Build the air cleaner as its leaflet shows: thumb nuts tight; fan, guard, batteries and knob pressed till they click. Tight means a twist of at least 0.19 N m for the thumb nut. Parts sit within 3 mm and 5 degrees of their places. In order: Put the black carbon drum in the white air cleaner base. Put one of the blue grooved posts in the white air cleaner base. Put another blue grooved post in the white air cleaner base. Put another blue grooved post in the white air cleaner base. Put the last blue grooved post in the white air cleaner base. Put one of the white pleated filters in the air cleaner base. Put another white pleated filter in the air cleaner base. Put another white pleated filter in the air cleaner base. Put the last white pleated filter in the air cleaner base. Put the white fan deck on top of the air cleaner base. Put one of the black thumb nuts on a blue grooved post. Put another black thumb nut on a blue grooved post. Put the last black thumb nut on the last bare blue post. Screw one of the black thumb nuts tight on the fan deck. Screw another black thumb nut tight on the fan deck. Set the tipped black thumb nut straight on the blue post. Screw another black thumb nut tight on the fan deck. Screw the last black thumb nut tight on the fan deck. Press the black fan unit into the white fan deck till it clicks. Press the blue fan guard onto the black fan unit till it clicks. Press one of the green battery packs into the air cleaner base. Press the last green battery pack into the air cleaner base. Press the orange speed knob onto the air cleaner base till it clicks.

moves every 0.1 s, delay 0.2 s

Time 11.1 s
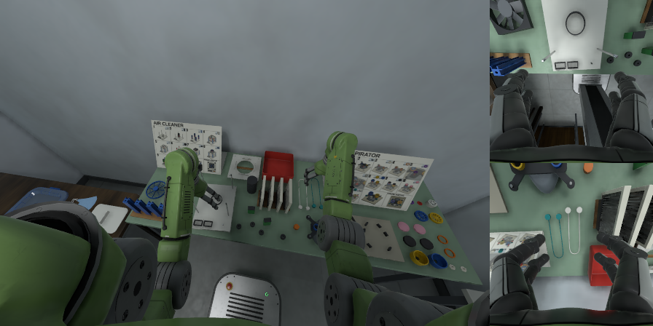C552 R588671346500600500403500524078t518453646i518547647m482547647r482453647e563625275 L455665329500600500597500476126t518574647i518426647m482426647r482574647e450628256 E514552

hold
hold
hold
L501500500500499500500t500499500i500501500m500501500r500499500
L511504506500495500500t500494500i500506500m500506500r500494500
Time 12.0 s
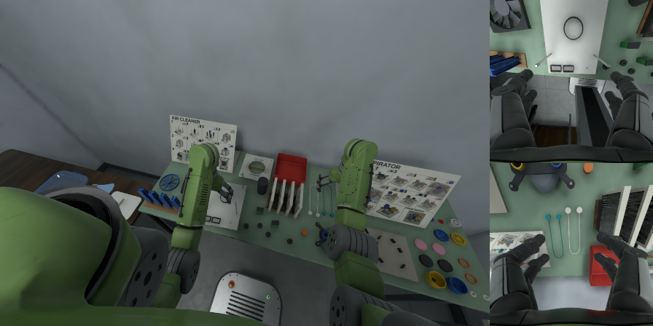C552 R592672342500600500404500528078t518453646i518547647m482547647r482453647e564625272 L467668335499600499599500486110t518563647i518437647m482437647r482563647e453629264 E516552

L543515527501479499500t500495500i500511500m500511500r500489500
L543515526501479499500t500495500i500509500m500509500r500491500
L543514526502479499500t500493500i500504500m500504500r500496500
L542515526502479499500t500492500i500503500m500503500r500497500
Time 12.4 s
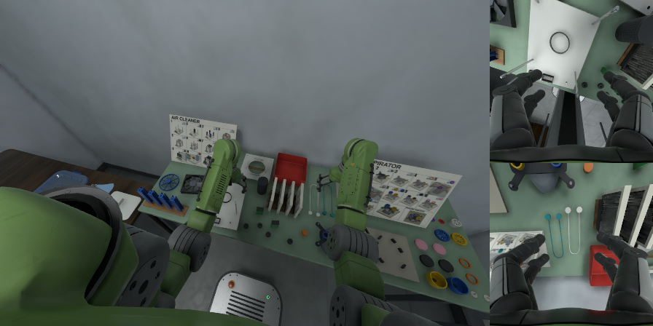C552 R592671342500600500404500528078t518453646i518547647m482547647r482453647e564625272 L485674346499600499599501515089t518555647i518450647m482450647r482550647e459629276 E516552

L543514527501478499500t500499500i500507500m500507500r500493500
L543514527501478499500t500488500i500525497m500525497r500475497
L542514527502479499500t500498500i500499500m500499500r500501500
L539514524502481499500i500492500m500492500r500508500
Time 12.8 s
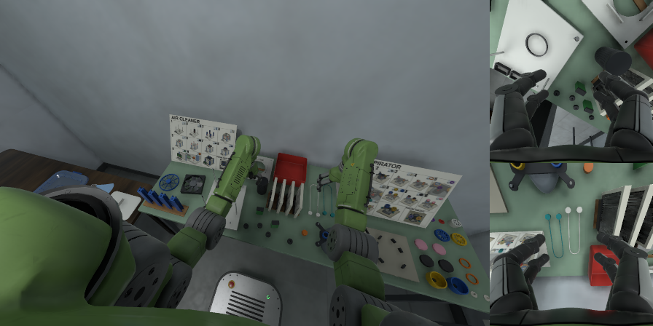C552 R592671342500600500404500528078t518453646i518547647m482547647r482453647e564625272 L505681359499600499588501548063t518544647i518465646m482466646r482534646e469630290 E516552

L535512522502483499500
L527509517501486499500
L519505511501490499500
L510503506501494499500
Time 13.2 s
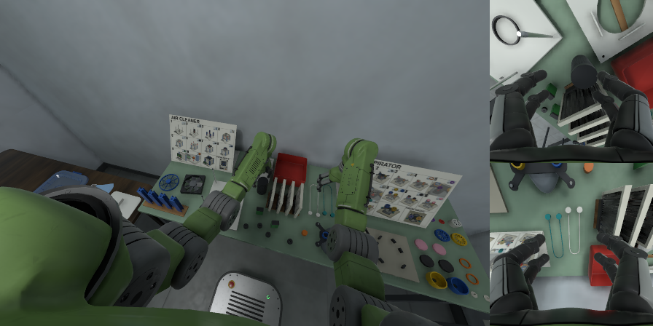C552 R592671342500600500404500528078t518453646i518547647m482547647r482453647e564625271 L518686367499600499575502566078t518547647i518453647m482453647r482547647e478625300 E516552

L504501502
L500500500501499499500
hold
hold
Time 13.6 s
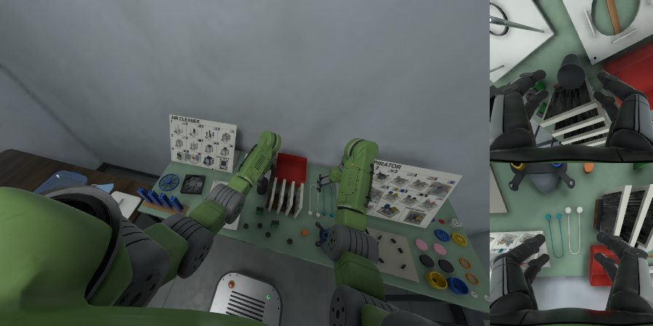C552 R592671342500600500404500528078t518453646i518547647m482547647r482453647e564625271 L520687369500600500572501569078t518547647i518453646m482453646r482547647e480624302 E516552

hold
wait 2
L499499498
hold
hold
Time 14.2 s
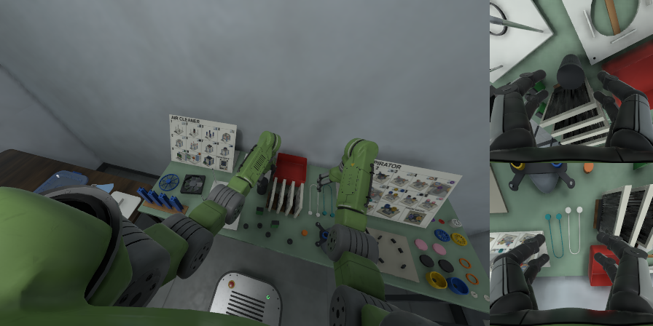C552 R592671342500600500404500528078t518453646i518547647m482547647r482453647e564625271 L520687369500600500572500569078t518547647i518453646m482453646r482547647e480624302 E516552

hold
L499508499
L499517499
L498522498
L499521498
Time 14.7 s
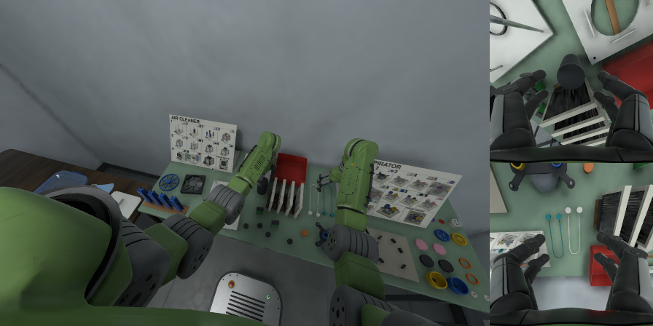C552 R592671342500600500404500528078t518453646i518547647m482547647r482453647e564625271 L520689368500600500572500569078t518547647i518453646m482453646r482547646e480625302 E516552

L499519498
L499516498
L499508499
hold
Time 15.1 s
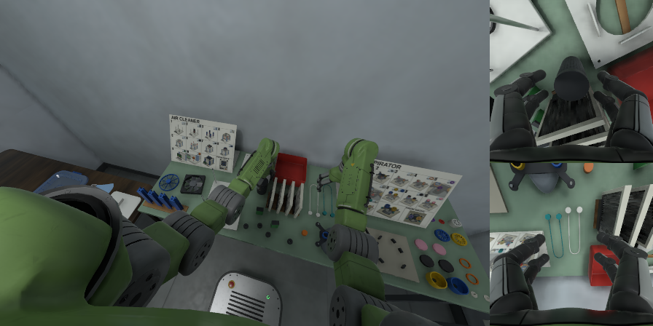C552 R592671342500600500404500528078t518453646i518547647m482547647r482453647e564625271 L520699368500600500572501569078t518547647i518453646m482453646r482547646e480626302 E516552

L499499499
hold
Lt500497500i500503500m500503500r500497500
Lt500495500i500505500m500505500r500495500
Li500505500m500505500r500495500
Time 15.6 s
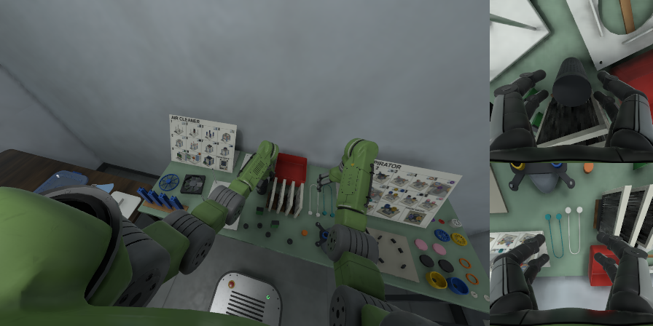C552 R592671342500600500404500528078t518453646i518547647m482547647r482453647e564625271 L520700368500600500572500569077t518547647i518453646m482453646r482547646e480626302 E516552

Lt500496499i500505500m500505500r500495500
Lt500496499i500505500m500505500r500495500
Lt500495500i500505500m500505500r500495500
Lt500495500i500505500m500505500r500495500
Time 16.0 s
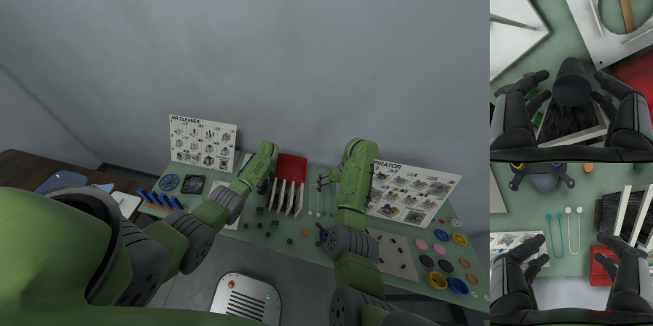C552 R592671342500600500404500528078t518453646i518547647m482547647r482453647e564625271 L520700368500600500572500569065t518541646i518460646m482460646r482540646e480626302 E516552

Lt500495500i500505500m500505500r500495500
Lt500495500i500505500m500505500r500495500
Lt500495500i500505500m500505500r500495500
Lt500495500i500505500m500505500r500495500
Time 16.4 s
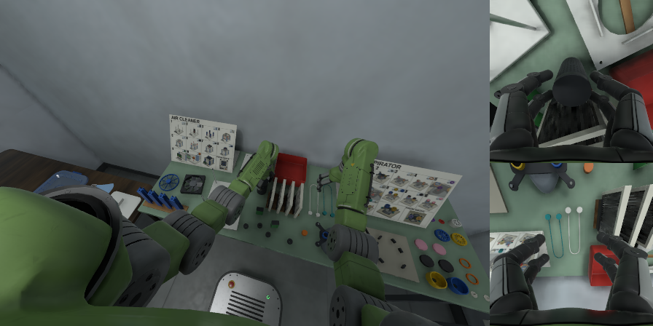C552 R592671342500600500404500528078t518453646i518547647m482547647r482453647e564625271 L520700368500600500572500569051t518533646i518466647m482466647r482534647e480626302 E516552

Lt500495500i500505500m500505500r500495500
Lt500495500i500505500m500505500r500495500
Lt500501500i500501500m500505500r500495500
Lt500498499i500504499m500504499r500496499
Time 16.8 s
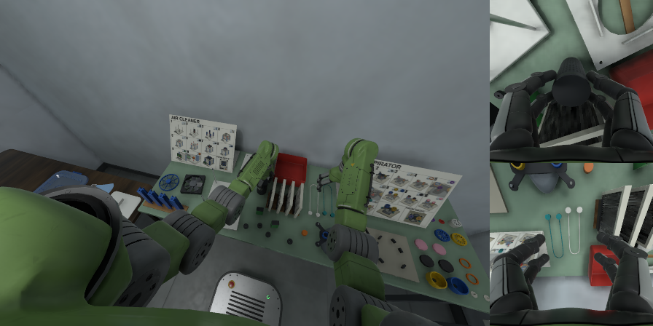C552 R592671342500600500404500528078t518453646i518547647m482547647r482453647e564625271 L520700368500600500572500569044t518530647i518470647m482471647r482529647e480626302 E516552

Lt500492498i500512497m500511497r500489497
Lt500486497i500519495m500518495r500482495
Lt500485496i500520494m500520494r500480494
hold
L499497499
L499494499
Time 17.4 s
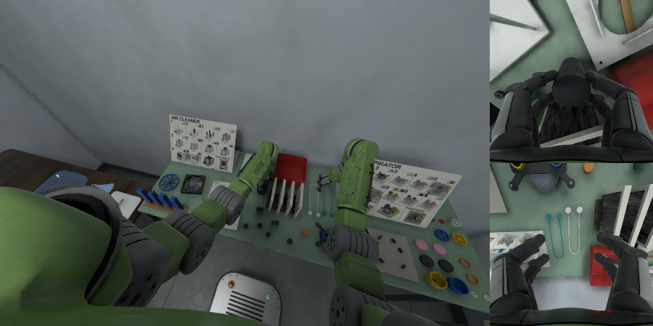C552 R592671342500600500404500528078t518453646i518547647m482547647r482453647e564625271 L520700368500600500572500569039t519527646i518472646m482473646r482527646e480626302 E516552

L499487499
L499481499
L499477499
L499478498
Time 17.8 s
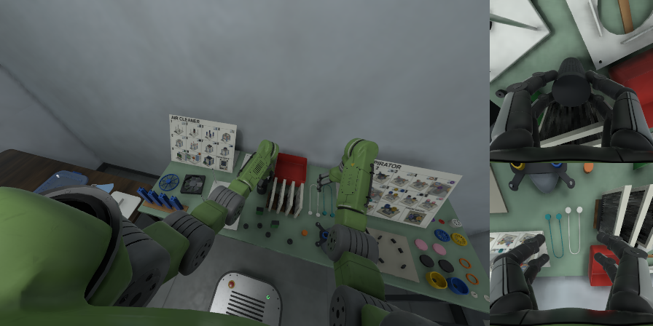C552 R592671342500600500404500528078t518453646i518547647m482547647r482453647e564625271 L520696368500600500572500569039t519527646i518472646m482473646r482527646e480626301 E516552

L499485499
L499494499
hold
hold
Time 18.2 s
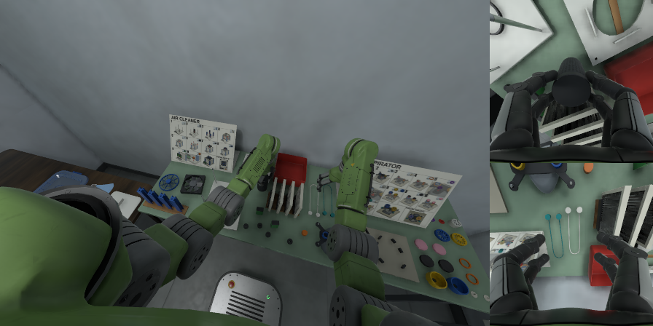C552 R592671342500600500404500528078t518453646i518547647m482547647r482453647e564625271 L520690368500600500572500569039t519527646i518472646m482473646r482527646e480625301 E516552

L497486497
L494473494
L484470484
L472477473
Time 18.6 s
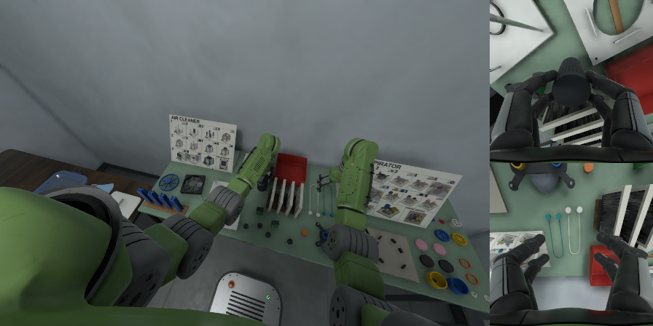C552 R592671342500600500404500528078t518453646i518547647m482547647r482453647e564625271 L519686367500600500572500569039t519527646i518472646m482473646r482527646e479625300 E516552

L463485467500500500500
L458490468
L454494472
L451494479
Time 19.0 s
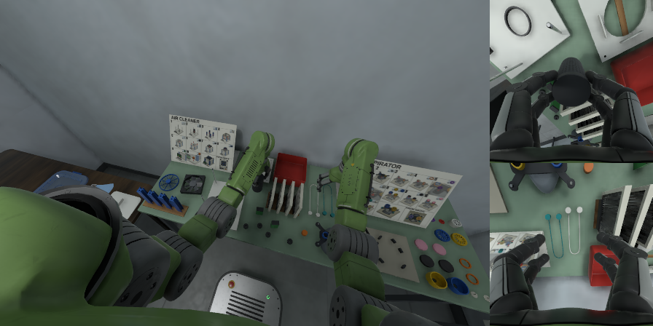C552 R592671342500600500404500528078t518453646i518547647m482547647r482453647e564625271 L508678358501600501572498569039t519527646i518472646m482473646r482527646e469631288 E516552

L449495489
L448496498
L448501506500500501500
L451509509
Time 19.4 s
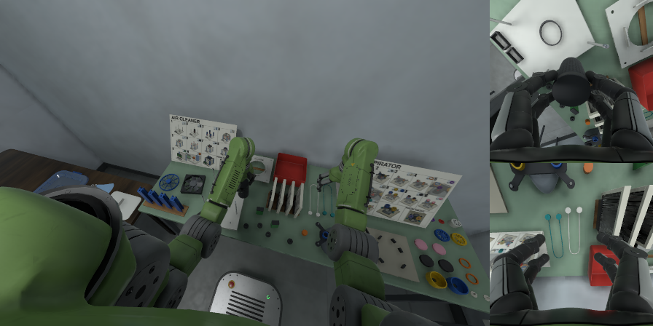C552 R592671342500600500404500528078t518453646i518547647m482547647r482453647e564625272 L488676351501600501572498569039t519527646i518472646m482473646r482527646e460632280 E516552

L463521508
L476530505
L488529502
L496521500
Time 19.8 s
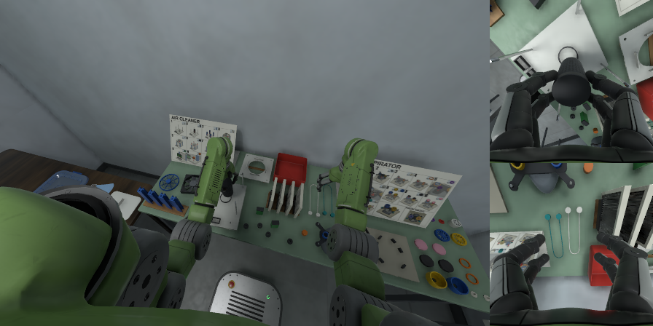C552 R592671342500600500404500528078t518453646i518547647m482547647r482453647e564625272 L471682355501600501572499569039t519527646i518472646m482473646r482527646e456635279 E516552

L500512499
L500505499
hold
hold
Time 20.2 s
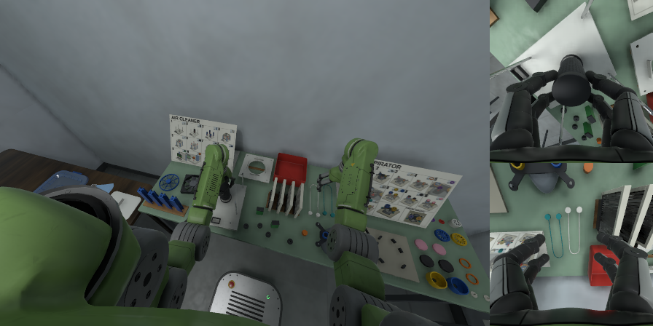C552 R592671342500600500404500528078t518453646i518547647m482547647r482453647e564625271 L469690355500600501572499569039t519527646i518472646m482473646r482527646e455637279 E516552

hold
L500501499
L501503499
L501502499499500500500
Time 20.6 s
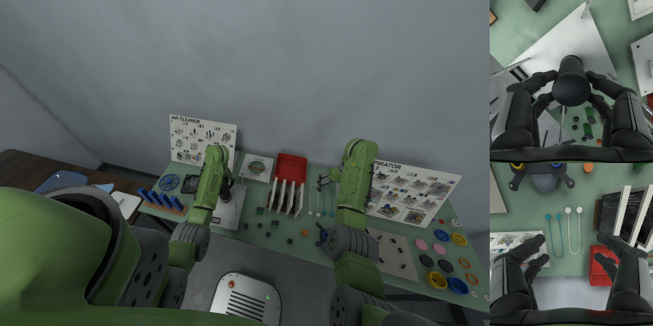C552 R592671342500600500404500528078t518453646i518547647m482547647r482453647e564625272 L469691355500600501572499569039t519527646i518472646m482473646r482527646e455637279 E516552

hold
hold
hold
hold
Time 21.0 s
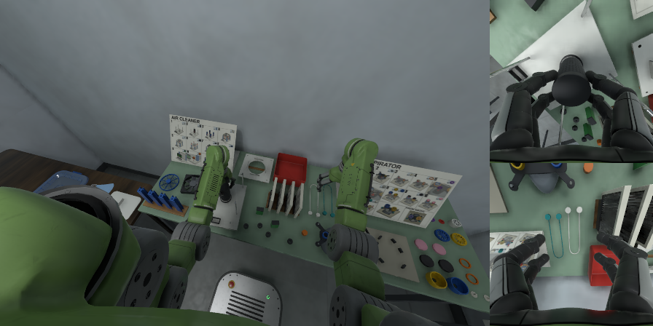C552 R592671342500600500404500528078t518453646i518547647m482547647r482453647e564625272 L469691355500600500572500569039t519527646i518472646m482473646r482527646e456637279 E516552

L500501499
L500503499
L500503499
L500502499
L500502499
L499503499i501519494m501519494r501482494
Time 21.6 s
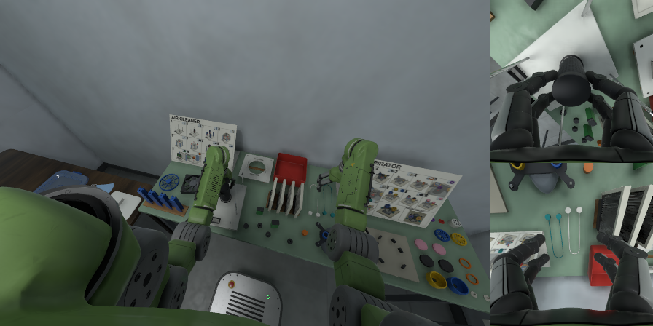C552 R592671342500600500404500528078t518453646i518547647m482547647r482453647e564625272 L469692355500600500572500569039t519527646i518472646m482473646r482527646e456638279 E516552

Li501519494m501519494r501482494
Li501519494m501519494r501482494
Li501519494m501519494r501482494
Li501519494m501519494r501482494
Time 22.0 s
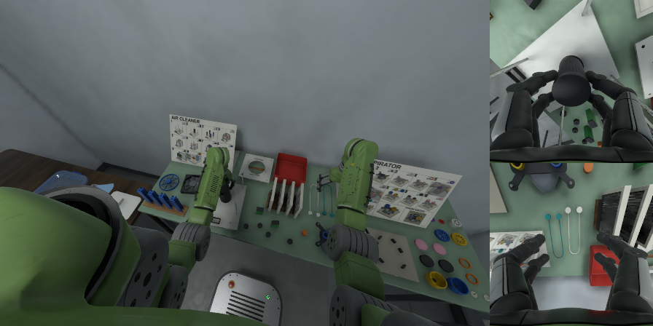C552 R592671342500600500404500528078t518453646i518547647m482547647r482453647e564625272 L469694355500600500572500569039t519527646i518472646m482473646r482527646e455638279 E516552

Li501519494m501519494r501482494
Li501519494m501519494r501482494
L501499499i501519494m501519494r501482494
Li501519494m501519494r501482494
Li502519494m502519494r502482494
Li502519494m502519494r502482494
Li502519494m502519494r502482494
Li502519494m502519494r502482494
Li502519494m502519494r502482494
L500502499i502519494m502519494r502482494
L500503499i502519494m502519494r502482494
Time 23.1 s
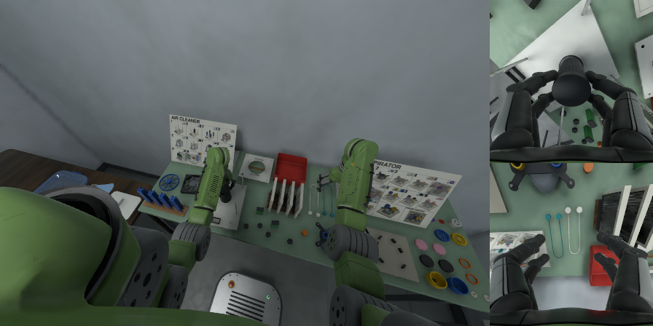C552 R592671342500600500404500528078t518453646i518547647m482547647r482453647e564625272 L469694355500600500572500569039t519527646i518472646m482473646r482527646e456638279 E516552

Li502519494m502519494r502482494
Li502519494m502519494r502482494
Li502519494m502519494r502482494
Li502519494m502519494r502482494
Lt499493498i501510498m501510498r501491498
Lt500499500i500501500m500501500r500499500
Lt500501500i500499500m500499500r500501500
Lt500501500i500499500m500499500r500501500
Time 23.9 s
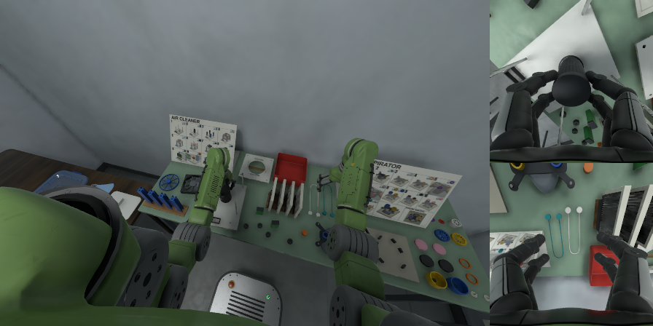C552 R592671342500600500404500528078t518453646i518547647m482547647r482453647e564625272 L469695355500600500572500569040t519528646i518471646m482472646r482528646e456638279 E516552

Lt500502500i500498500m500498500r500502500
Lt500503500i500498500m500498500r500502500
Lt500509500i500491500m500490500r500509500
Lt500513500i500486500m500486500r500514500
Lt499513500i500486500m500485500r500515500
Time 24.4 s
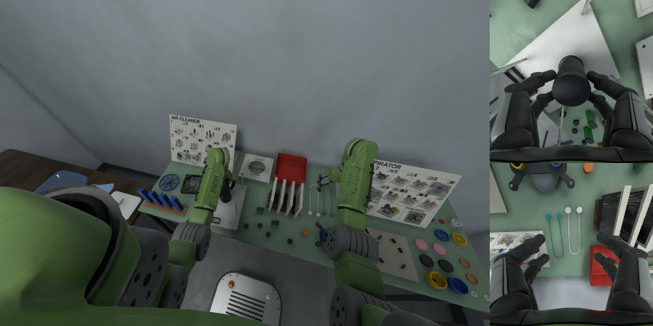C552 R592671342500600500404500528078t518453646i518547647m482547647r482453647e564625272 L469695355500600500572500569047t519532646i518468646m482469647r482531646e456638279 E516552

hold
Lt500504500
hold
Lt500501500
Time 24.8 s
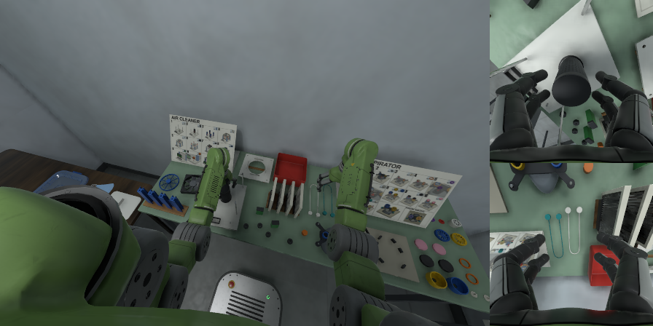C552 R592671342500600500404500528078t518453646i518547647m482547647r482453647e564625272 L469695355500600500572500569076t518546646i518454647m482454647r482546647e456638279 E516552

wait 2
L499487499
L499473499
L496460498500499500500
L490457496500497500500
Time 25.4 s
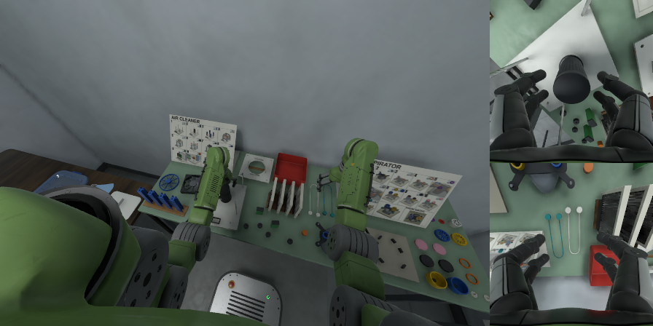C552 R592671342500600500404500528078t518453646i518547647m482547647r482453647e564625272 L469689355500600501572499569077t518547646i518453646m482453647r482547646e456637279 E516552

L478460493500493500500
L466469490499489500500
L457481488499486500500
L452491487499485500500
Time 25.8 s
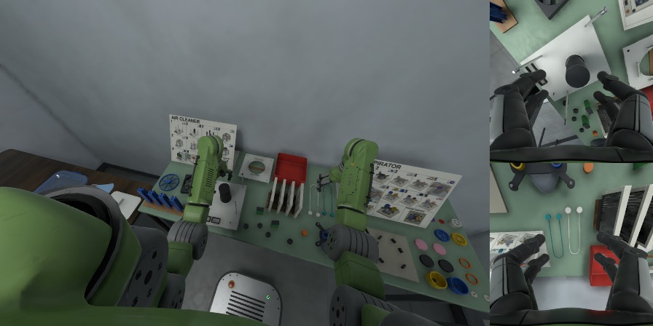C552 R592671342500600500404500528078t518453646i518547647m482547647r482453647e564625272 L461674353501600501566499575077t518547646i518453646m482453647r482547646e453632278 E516552

L450497486499485500500
L450499486499484501500
L450499486499484501500
L451499486499484501500
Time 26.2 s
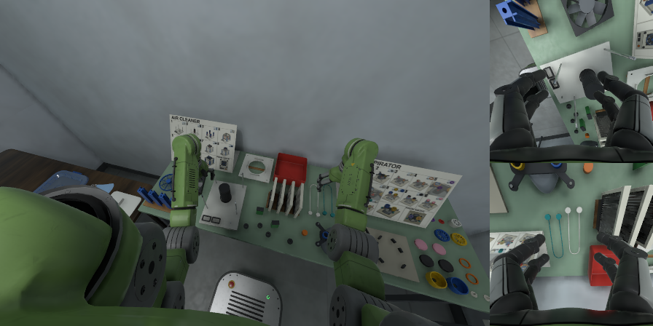C552 R592671342500600500404500528078t518453646i518547647m482547647r482453647e564625272 L439671348501600501545499589077t518547646i518453646m482453647r482547646e449631274 E516552

L454499487499486501500
L461499489500488501500
L477499493500493501500
L491499496500497501500
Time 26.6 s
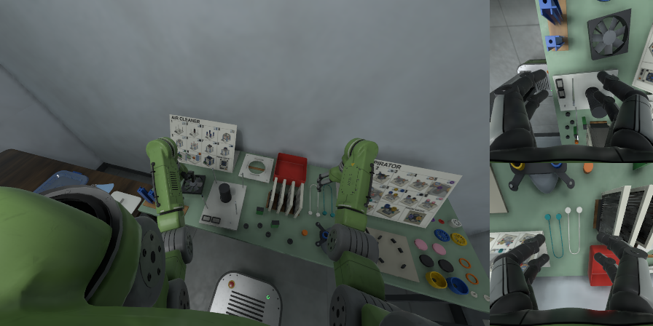C552 R592671342500600500404500528078t518453646i518547647m482547647r482453647e564625272 L423671344501600500529500596077t518547646i518453646m482453647r482547646e445631273 E516552

hold
hold
hold
hold
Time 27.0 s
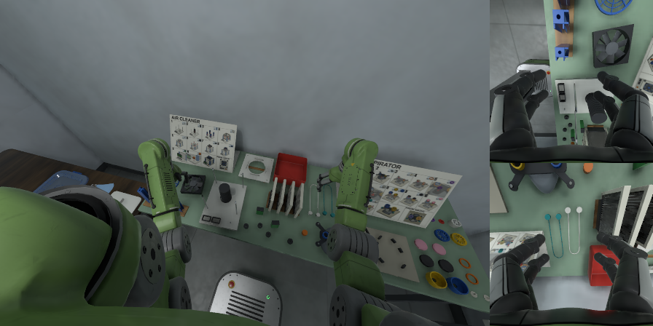C552 R592671342500600500404500528078t518453646i518547647m482547647r482453647e564625272 L421671343500600500527500596077t518547646i518453646m482453647r482547646e444631273 E516552

L500500499 B496501500
B484503499
B470505498
B463506497
